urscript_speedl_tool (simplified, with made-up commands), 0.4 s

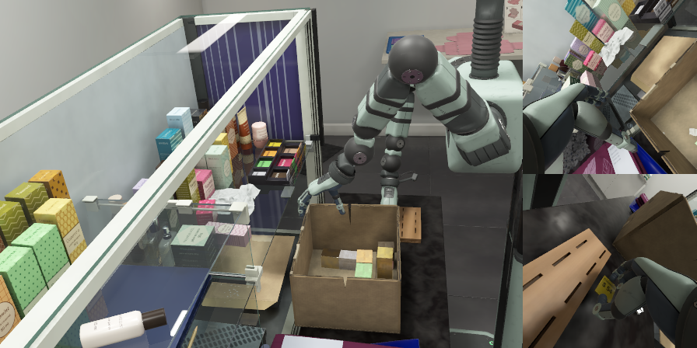R 347 1062 1579, 0 100 0, -30 0 -95, 18, tips 14 17 91, 14 59 92, 5 37 54, -8 35 49. L 76 725 1147, -1 100 0, 97 1 -24, 81, tips 13 10 103, 18 -89 104, 3 -89 105, -11 -90 102. Base. Camera 1093, -5 46 88, 99 11 0

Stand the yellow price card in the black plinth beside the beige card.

right: speedl(in_tool([0.017, -0.006, -0.002, -0.01, -0.01, 1.14]), a=5)
right: rq_move(245)
right: set_thumb([0.000, 0.000, 0.000])
right: set_index([0.000, 0.000, 0.000])
right: set_middle([0.000, 0.000, 0.000])
right: set_ring([0.000, 0.000, 0.000])
left: speedl(in_tool([0.001, 0.000, 0.000, 0.00, 0.00, 0.00]), a=5)
left: rq_move(0)
left: set_thumb([0.000, 0.000, 0.000])
left: set_index([0.000, 0.000, 0.000])
left: set_middle([0.000, 0.000, 0.000])
left: set_ring([0.000, 0.000, 0.000])
set_base([0.000, 0.000, 0.000])
